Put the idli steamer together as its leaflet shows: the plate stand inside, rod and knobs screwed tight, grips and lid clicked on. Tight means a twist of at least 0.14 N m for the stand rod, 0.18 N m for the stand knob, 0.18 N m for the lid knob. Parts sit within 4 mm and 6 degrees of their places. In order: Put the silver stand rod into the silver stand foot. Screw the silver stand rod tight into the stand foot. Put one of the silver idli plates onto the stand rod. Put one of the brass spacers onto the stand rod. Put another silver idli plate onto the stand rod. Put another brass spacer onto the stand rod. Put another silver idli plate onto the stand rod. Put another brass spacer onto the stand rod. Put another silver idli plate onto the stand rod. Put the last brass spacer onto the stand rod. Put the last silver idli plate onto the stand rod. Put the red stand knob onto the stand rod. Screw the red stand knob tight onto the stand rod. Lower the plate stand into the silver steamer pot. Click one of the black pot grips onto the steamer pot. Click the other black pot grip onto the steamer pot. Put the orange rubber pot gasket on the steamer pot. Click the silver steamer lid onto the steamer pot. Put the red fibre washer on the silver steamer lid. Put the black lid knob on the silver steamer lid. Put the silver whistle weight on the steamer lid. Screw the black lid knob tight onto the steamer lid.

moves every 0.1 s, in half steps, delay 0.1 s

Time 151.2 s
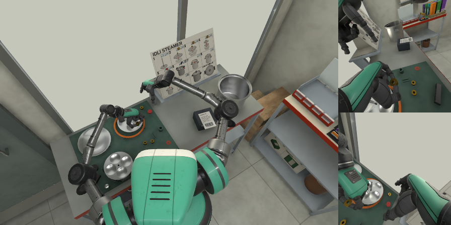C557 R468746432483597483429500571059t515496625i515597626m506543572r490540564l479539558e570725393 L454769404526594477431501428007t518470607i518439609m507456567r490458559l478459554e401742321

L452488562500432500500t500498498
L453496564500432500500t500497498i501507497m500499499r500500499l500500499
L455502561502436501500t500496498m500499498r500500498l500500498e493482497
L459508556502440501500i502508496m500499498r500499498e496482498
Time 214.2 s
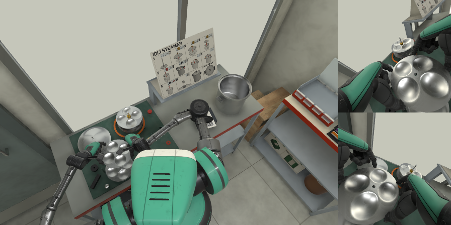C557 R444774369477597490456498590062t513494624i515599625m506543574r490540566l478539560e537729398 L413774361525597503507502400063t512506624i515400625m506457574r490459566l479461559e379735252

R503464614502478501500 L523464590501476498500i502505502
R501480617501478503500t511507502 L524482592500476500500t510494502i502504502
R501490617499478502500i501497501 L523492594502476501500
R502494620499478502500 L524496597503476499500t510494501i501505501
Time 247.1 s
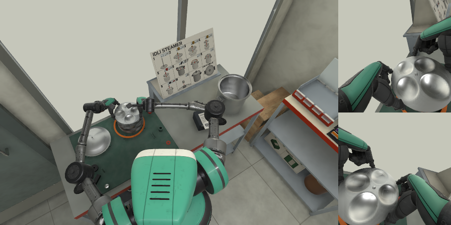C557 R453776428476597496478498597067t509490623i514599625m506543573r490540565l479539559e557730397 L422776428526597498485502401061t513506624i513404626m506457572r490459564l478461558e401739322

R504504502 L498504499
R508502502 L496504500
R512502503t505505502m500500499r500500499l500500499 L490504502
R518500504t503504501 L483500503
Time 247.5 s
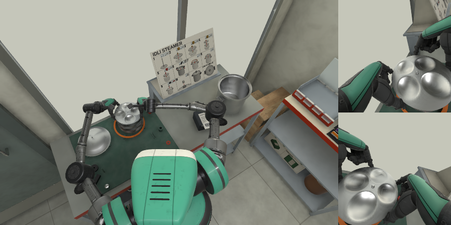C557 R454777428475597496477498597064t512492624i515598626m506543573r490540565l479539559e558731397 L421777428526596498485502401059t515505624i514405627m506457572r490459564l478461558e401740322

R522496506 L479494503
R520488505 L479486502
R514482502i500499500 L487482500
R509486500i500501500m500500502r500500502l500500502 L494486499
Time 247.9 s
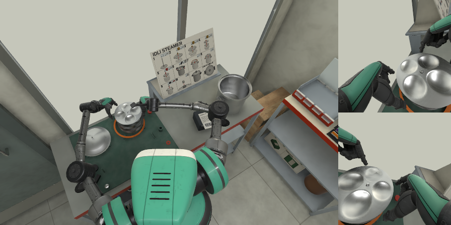C557 R458775429475597496478498597060t515495625i515598626m506543572r490540564l479539558e562731396 L417775429526596498484502401058t515505624i515407627m506457572r490459564l478461558e402739323

hold
hold
hold
hold
R492500512500476500500 L500500480499476502500e462496463
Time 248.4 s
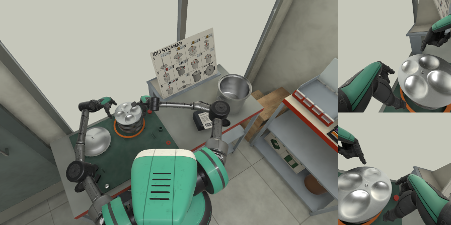C557 R459774429475597496478498597061t515495625i515599626m506543574r490540566l478539560e563730396 L416774429526596497484502401058t515505624i515407627m506457572r490459564l478461558e402738323

R483502523501456498500 L507504461499456502500e437494436
R483506519500466500500 L511508466500466500500
R483508503500486500500 L515508487501486498500
R485508495e490496502 L520508500
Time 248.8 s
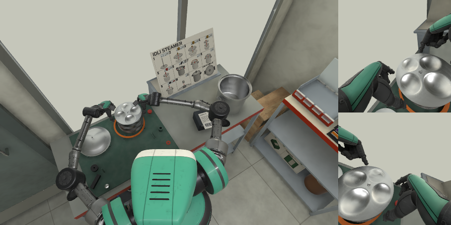C557 R456775432478597491457499590061t515495625i515599626m506543574r490540566l478539560e562731396 L417775423525597503506502400058t515505624i515407627m506457572r490459564l478461558e393737314

R484502493 L521504503
R485496493 L517498501
R492496494 L512494499
R494492495t502502500 L509490500
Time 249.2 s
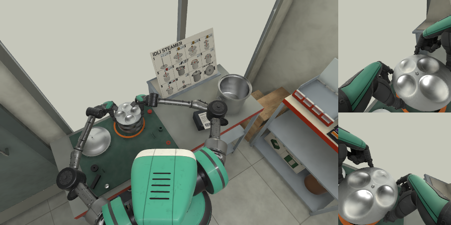C557 R453776431478597491457499590063t512493624i515599625m506543574r490540566l478539560e560730397 L421776423526597503507501400059t514505624i514406627m506457572r490459564l478461558e394738315

R495490496 L509490500500502500500
R497490492499506502500t504503501 L507492503500508500500
R501494489499514502500t506504501i501500500 L507496508500516500500
R501496487500520500500 L507498510500520500500
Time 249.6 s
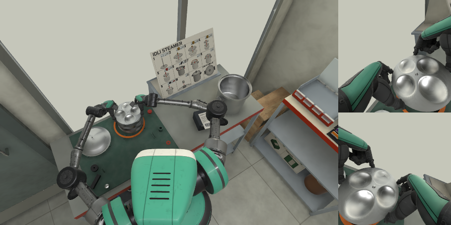C557 R453775430477597492461499592064t511493624i514600625m506543574r490540566l478539560e559730397 L421775425525597502502501400059t513506624i514405627m506457572r490459564l478461558e395737316

R501498487500520500500t507505501i501499500 L507498510501520498500
R500500491t508505501i501498500 L506502507501514498500
R498504495500504500500t508506502i501497500 L505506502
R496506498t508506502 L505506498
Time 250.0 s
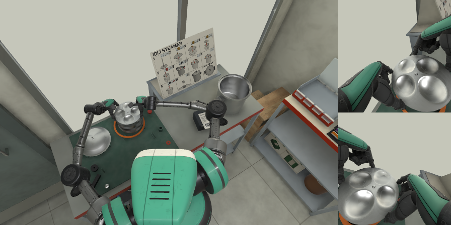C557 R453775429476597494469499595063t513493623i515599625m506543574r490540566l478539560e559730397 L421776426526597500493502400060t513506624i513405626m506457572r490459564l478461558e397738319

R496504498t508506502i501497501 L505504498
R499504497t509507502i501498501 L501504498
R503502499i501497501 L498504499
R508502502t508508502 L494504499
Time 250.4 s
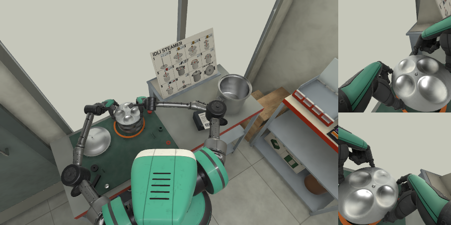C557 R454776429477597494469499595062t515494624i515599625m506543574r490540566l478539560e559730397 L421776426526597500492502400060t514506624i514404626m506457572r490459564l478461558e397739319

R510502502 L489502499t502499501
R515500505 L482500501
R519496506i499500500 L478498501
R519490506t501502500i499502500 L479490502
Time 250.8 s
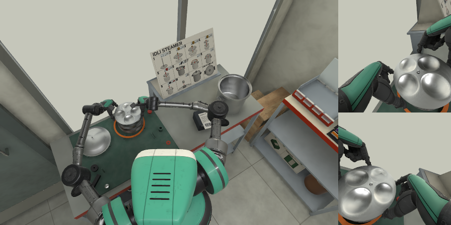C557 R457776430476597494469499595055t521500626i516596626m506543574r490540566l478539560e562731396 L418777426526596500492502400058t515505625i515407627m506457572r490459564l478461558e398739319

R515484505t496497499 L485482500
R510486502t494495499 L492484498
hold
hold
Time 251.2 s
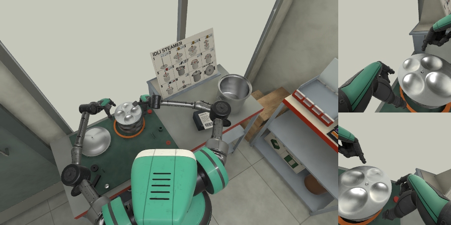C557 R459774430476597494470499595059t517497625i515598626m506543574r490540566l478539560e564730396 L416774426526596499492502400058t515505625i515407627m506457572r490459564l478461558e398738319

hold
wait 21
R501476489500494500500e505486498 L493474490498492504500
R499456473500486500500e511478496 L486450478498480510500
R498456442500468500500 L472448454496462518500
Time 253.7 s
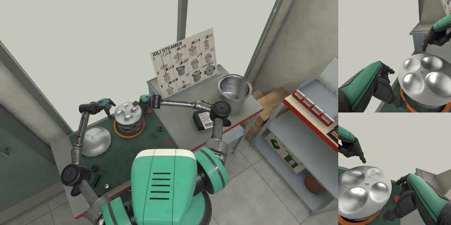C557 R459771429477597493467499594060t516496625i515598626m506543574r490540566l478539560e565728395 L414771425524597500496501400058t515505625i515407627m506457572r490459564l478461558e395735317

R496472412500450500500 L462462434494446523500
R496480399500440500500 L458470428492440523500e463454446
R495484396498436499500 L462472434492444523500e478456461
R495484396498436499500 L470480451494458519500e488470477
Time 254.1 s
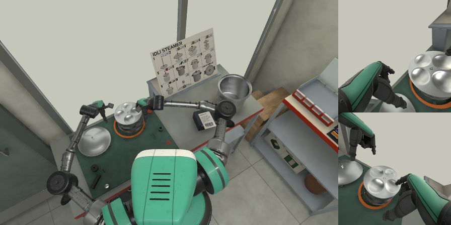C557 R458765413480597487440498580060t516496625i515598626m506543574r490540566l478539560e569727394 L407764414510599502529499404058t515505625i515407627m506457572r490459564l478461558e388728307

R495484396498438499500 L481486469494472513500e496482489
R494484403498442499500 L490496484495486506500e501488498
R494484412498448499500 L495496496e502494501
R496488432497460501500 L500498500500500500500
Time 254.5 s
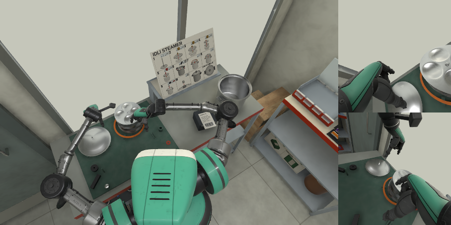C557 R458762390490597479409500542060t516496625i515598626m506543574r490540566l478539560e570727394 L402761406500600500550500413058t516505625i515406627m506457572r490459564l478461558e387723304

R497494454497474501500
R498496479498486499500
hold
R500500500
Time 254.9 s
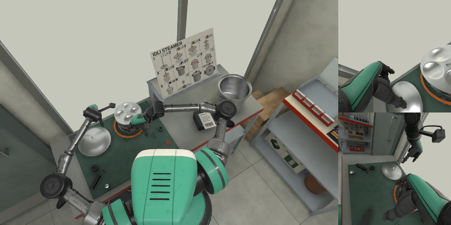C557 R457760381494597477404500526060t516496625i515598626m506543574r490540566l478539560e568727394 L402761406500600500550500413058t516505625i515406627m506457572r490459564l478461558e387723304

hold
hold
B500496500
B500487500
B500476500
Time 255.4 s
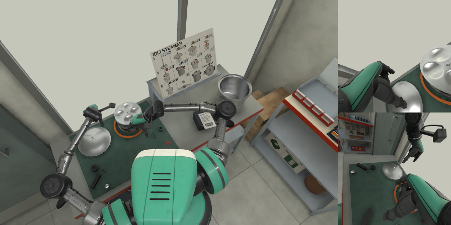C557 R458760382494597477403501526060t516496625i515598626m506543574r490540566l478539560e570727395 L402761407500600500550500413058t516505625i515406627m506457572r490459564l478461558e389723305

B500467499
B501459499
B501452500
B500446500
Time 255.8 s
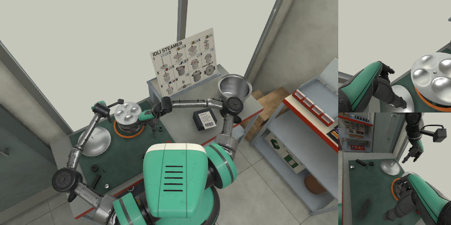C557 R471760390494597476404501526060t516496625i515598626m506543574r490540566l478539560e585727404 L416760415500600500550500413058t516505625i515406627m506457572r490459564l478461558e403723314

B500441499
Li500497499 B501439499
B501438500
B500440500
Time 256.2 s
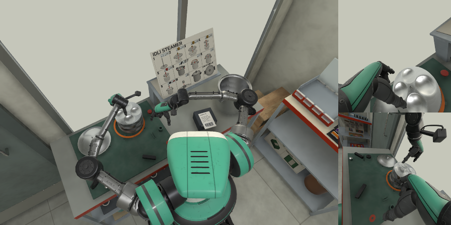C557 R493760403494597476404500526060t516496625i515598626m506543574r490540566l478539560e607727417 L438760428500600500550500413058t516505625i515407627m506457572r490459564l478461558e425723328

B500443499
B500448499
B500454500
B500462500
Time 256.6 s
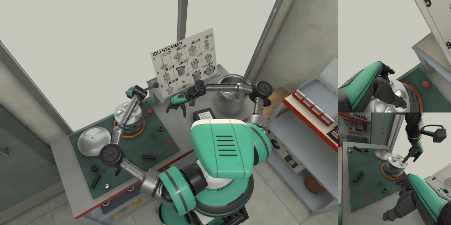C557 R512760414494597476404500527060t516496625i515598626m506543574r490540566l478539560e622727426 L456760439500600500549500413058t516505625i515407627m506457572r490459564l478461558e440723337

B501470499
B501480500
B500491500
hold
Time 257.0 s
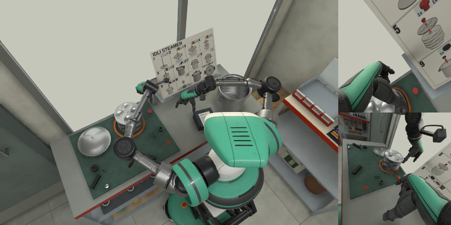C557 R524761422494597476404500527060t516496625i515598626m506543574r490540566l478539560e634727433 L468760447500600500549500413058t516505625i515407627m506457572r490459564l478461558e452723344

hold
hold
hold
L504500502
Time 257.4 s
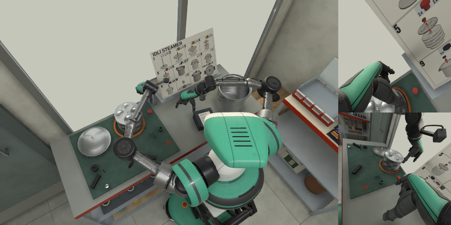C557 R523760421494597476404501527060t516496625i515598626m506543574r490540566l478539560e634727433 L467760446500600500549500413058t516505625i515407627m506457572r490459564l478461558e452723344

hold
hold
Li500493498
Li501492498m500500502
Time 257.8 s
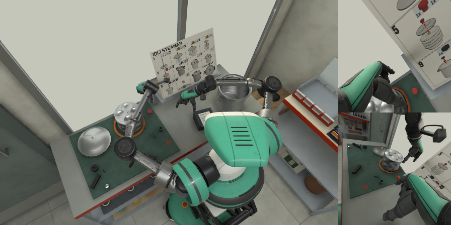C557 R523760421494597476404501527060t516496625i515598626m506543574r490540566l478539560e634727433 L468761446500600500549500413058t516505625i515407627m506457572r490459564l478461558e452723344

Lt500503499i503492498m499501516
Lt500505499i506491498m499484540r500500501
Lt500506498i506491498m500452548r500500502l500500501
Lt500505499i505492498m501440533
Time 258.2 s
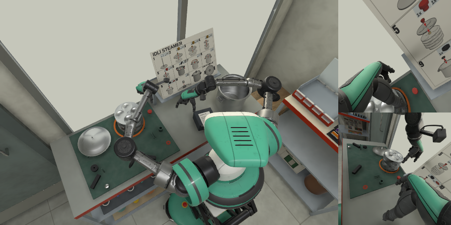C557 R523761421494597476404501527060t516496625i515598626m506543574r490540566l478539560e634727433 L468761446500600500549500413068t515509624i520400626m505450604r490460565l478461558e452723344

hold
Lm501479500
hold
hold
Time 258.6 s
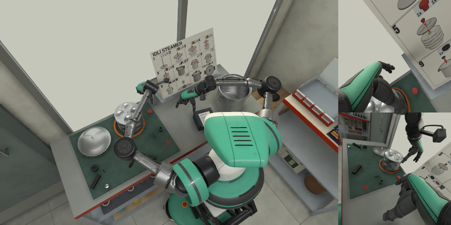C557 R523760421494597476404501527060t516496625i515598626m506543574r490540566l478539560e634727433 L468761446500600500549500413096t515512623i523394624m506397626r490460566l478461559e452723344

L500526500t500491501i500505501m500506500
L500558500t500485501i500511501m500512500
L500592500t500485501i500512501m500513500
L501612503t499487500i500511500m500512500e498542499
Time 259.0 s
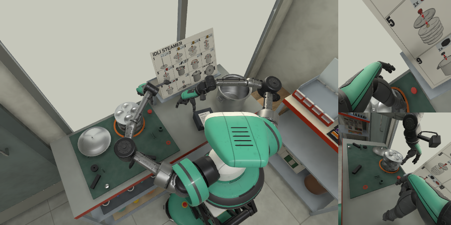C557 R523760421494597476404500527060t516496625i515598626m506543574r490540566l478539560e634727433 L468766446500600500549500413087t516504624i523401626m506401625r490460566l478461559e452726344

L501620503t499487500i500511500m500512500e501542503
L502610501500500500500t500493500i500511500m500512500
L501586498t500494500i500510500m500505500
L500554500i500504500m500505500
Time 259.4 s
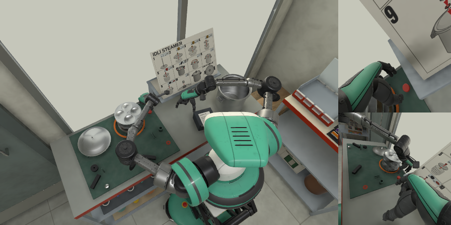C557 R523761421494597476404501527060t516496625i515598626m506543574r490540566l478539560e634727433 L468790446500600500549500413056t515488624i523416626m506417625r490460566l478461559e452735344

L500526500t500497500m500502500
Lt501483498i500507499m500510498r500500498l501500499
Lt500497500i500503500m500502500r499500500l501500500
Lt500503500i501500500m500499501
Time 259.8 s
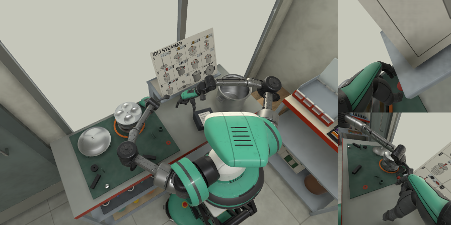C557 R523760421494597476404501527060t516496625i515598626m506543574r490540566l478539560e634727433 L468798446500600500549500413044t515481624i523422625m506423625r490459566l479461559e452739344

Lm500496501r500500501l500500501
Li500498500
hold
hold
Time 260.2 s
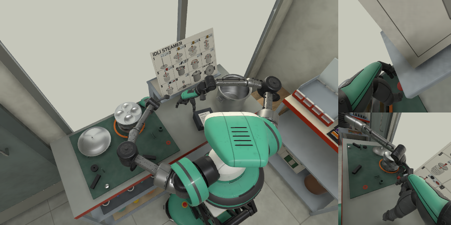C557 R523761421494597476404501527060t516496625i515598626m506543574r490540566l478539560e634727433 L468798446500600500549500413047t515484624i524422625m506422625r490460566l479461560e452739344

L500518500
L498536499
L498540499
L498532499
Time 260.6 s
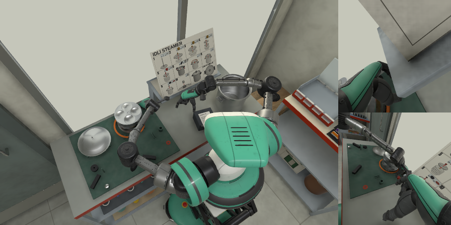C557 R523761421494597476404501527060t516496625i515598626m506543574r490540566l478539560e634727433 L468803446500600500549500413047t515484624i524421625m506422625r490460566l479461560e452740344

L501518498
L503506499
hold
hold
L500500500498498499500t500497500i500503500m500503500
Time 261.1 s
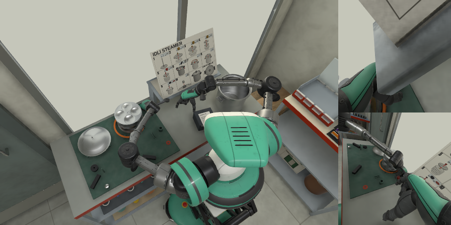C557 R523760421494597476404501527060t516496625i515598626m506543574r490540566l478539560e634727433 L468806446500600500549500413047t515484624i524421625m506422625r490460566l479461560e453742345

Lt500491500i500508500m500508500
Lt500488500i500512500m500512500
Lt500489500i500512500m500512500
Lt500496499i500503499m500502499
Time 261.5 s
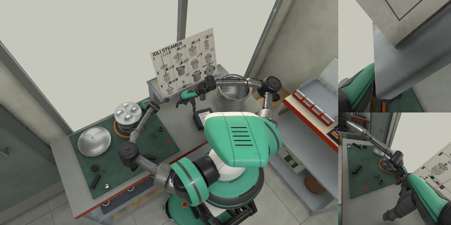C557 R523761421494597476404501527060t516496625i515598626m506543574r490540566l478539560e634727433 L468806446500600499550499413028t515475624i524431626m506431625r490460566l479461560e453742345

Lt502482494i499509497m499508496r500500498l500500498
Lt504466486i498516494m499515493r500500497l501500497
Lt505460480i497521492m499520491
L500496500t504462481i497521492r500500497l501499497
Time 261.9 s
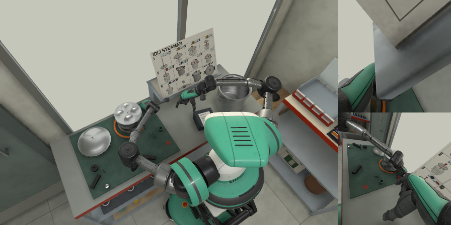C557 R523761421494597476404501527060t516496625i515598626m506543574r490540566l478539560e634727433 L468806446500600499550499413020t516470623i524434625m506434624r490460564l479461557e453742345

L500492500t504462481i497522492m499521491r500500497
L501486498r500500497l500500498e496488498
L501478498r500500497l500500498e496484498
L500456500t504464483i497521493m501518492l500500498e495478496
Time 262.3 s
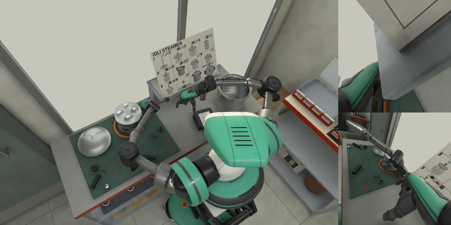C557 R523761421494597476404501527060t516496625i515598626m506543574r490540566l478539560e634727433 L468805446500600499550499413019t516469623i524435625m504435624r490460561l479460555e453741345

L500432500t503467485i497519493m502517493r500499497l500499498e495472496
L497410497500496500500t502469487i497517494m502515494l500499498e494464495
L495394496500490500500t502472489i496515495m501514494e495458496
L491388491500480500500t502475490i497514495m500513494r499499499l500499499e500454500
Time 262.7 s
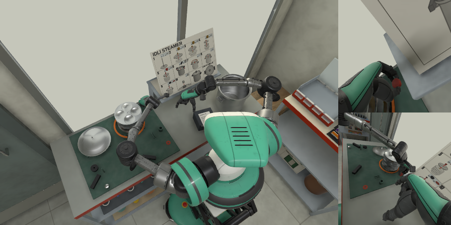C557 R523761421494597476404501527060t516496625i515598626m506543574r490540566l478539560e634727433 L468789446500600500552500415020t515470623i525435625m506434625r490459557l479459552e451733344

L484386486500470500500t502477492i497513496m500512495e503452503
L476400480499454502500t502478492i498512496m500511495r499499499l500499499e508452510
L470420475499442502500t502477492m499512495r500499499
L465444475499436502500t502476491i497513496
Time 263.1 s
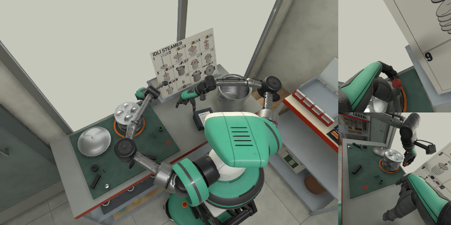C557 R523761421494597476404501527060t516496625i515598626m506543574r490540566l478539560e634727433 L463766443500600500573500431021t515471624i524435625m507434625r490458556l478458551e453724345

L465466475498434499500t502474491m499513495
L463484474498434499500
L464494473499434502500t503473490i498515495r500499500
L464500473499434502500e517496525
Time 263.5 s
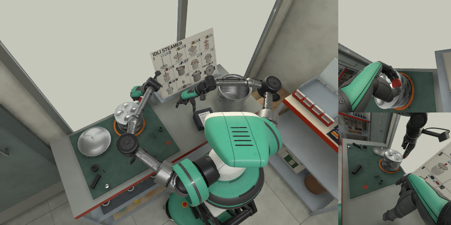C557 R523761421494597476404501527060t516496625i515598626m506543574r490540566l478539560e634727433 L457760438500600500594500467020t515470624i524435625m505435625r490457556l478458551e455722348

L466500473498434499500e520486524
L465500475498434499500e524470524
L466500473499434502500e526460521
L466500473499434502500e528462520
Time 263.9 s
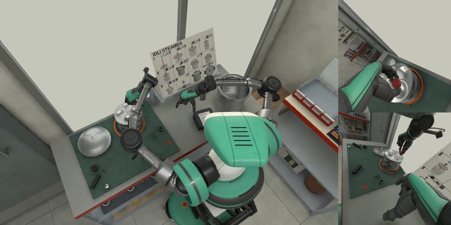C557 R523760421494597476404501527060t516496625i515598626m506543574r490540566l478539560e634727433 L449760433500600499599500515020t515470624i525435625m505435625r490457556l478458551e459719353

L464500473498436499500e529474524
L465502475498438499500e530482525
L471508478499446502500t502474490m501513495e527488523
L481518485499464502500e518498515
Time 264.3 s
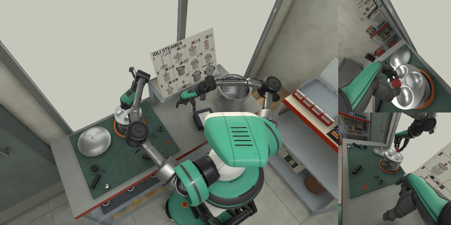C557 R523760421494597476404501527060t516496625i515598626m506543574r490540566l478539560e634727433 L441761427500600499578501563020t515470624i525435625m505435625r490457556l478458551e466712358

L491530491500482500500e508502510
L499522497
hold
L500500500t503475491
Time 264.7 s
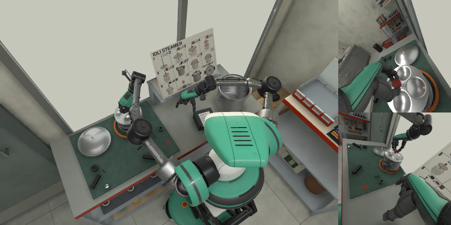C557 R523761421494597476404501527060t516496625i515598626m506543574r490540566l478539560e634727433 L439765425500600499569501572020t515470624i525435625m506434625r490457556l478458551e467712359

hold
hold
L498502499
L499506497502500501500
L499508497
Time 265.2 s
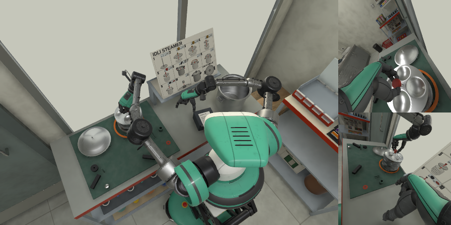C557 R523761421494597476404501527060t516496625i515598626m506543574r490540566l478539560e634727433 L439766425500600499570501572020t515470624i525435625m506434625r490457556l478458551e467712359

L499508497502500501500
L500508500
L500510500
L500510500
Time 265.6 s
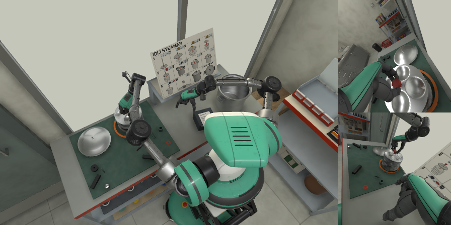C557 R523760421494597476404501527060t516496625i515598626m506543574r490540566l478539560e634727433 L439768425499600500570500572020t515470624i525435625m506434625r490457556l478458551e466713359

L501510498
hold
hold
hold
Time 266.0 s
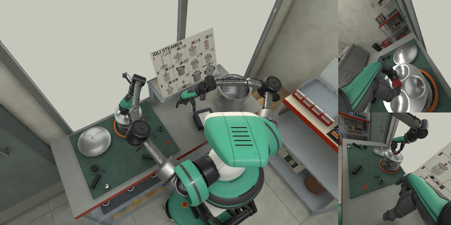C557 R523760421494597476404501527060t516496625i515598626m506543574r490540566l478539560e634727433 L439769425499600500570500572020t515470624i525435625m506434625r490457556l478458551e466714359

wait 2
L500500500
L500502500500508500500
L500502500500544500500
L501500498502582501500t503476491i496514495m500512495
L501500498502602501500e446470416
